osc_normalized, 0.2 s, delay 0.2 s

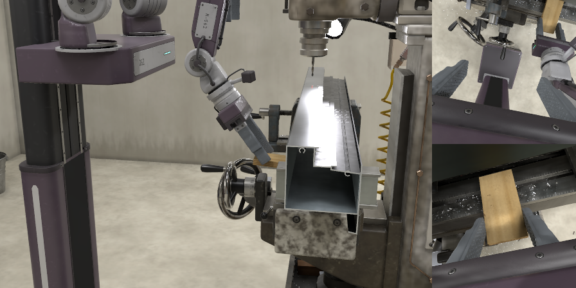R 453 -118 969, 59 0 -81, 0 -100 0, 59. L 344 23 1278, 0 0 -100, 0 -100 0, 110. Camera 581 -1287 1326, -20 94 -27, 98 20 -1

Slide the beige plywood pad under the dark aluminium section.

[0.034, -0.001, -0.016, -0.001, -0.025, -0.002, 0.11, 0.000, 0.000, 0.000, 0.000, 0.000, 0.000, -1.00]
